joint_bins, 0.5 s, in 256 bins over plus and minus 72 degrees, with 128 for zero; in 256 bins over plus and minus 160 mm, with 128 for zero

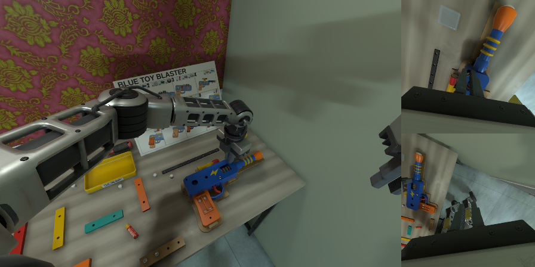R joints -19 126 23 130 -63 69 -117, 322 -269 287, 0 0 -100, -26 -97 0, 15. L joints 76 3 -100 60 -97 73 -163, 495 -11 54, 0 0 -100, -68 -73 0, 8. Torso joints 470. Base. Head 12 45. Camera 120 17 545, 69 15 -71, 21 -98 0

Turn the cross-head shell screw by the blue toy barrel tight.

128 128 128 128 128 128 128 36 128 128 128 128 128 128 128 33 128 128 128 128 128 128
